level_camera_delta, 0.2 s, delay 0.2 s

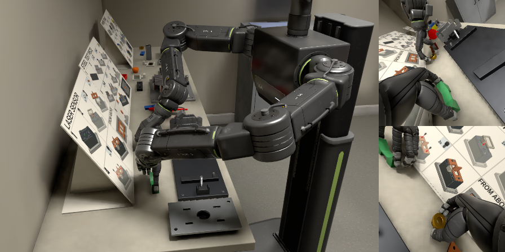R -133 623 1041, 0 100 0, -92 0 -38, 39, tips 13 15 104, 17 66 105, 3 67 105, -10 69 102, -23 70 92. L -104 617 836, 0 100 0, 23 0 -97, 67, tips 12 -1 106, 17 -79 107, 3 -83 105, -11 -84 103, -23 -83 88. Base. Camera 644, 0 47 88, 100 0 0

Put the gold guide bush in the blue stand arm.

R500500500500500500499t500502500i500496500m500495500r500495500l500495500 L500501500500500500479t501485500i500505501m500506500r500504500l500503501
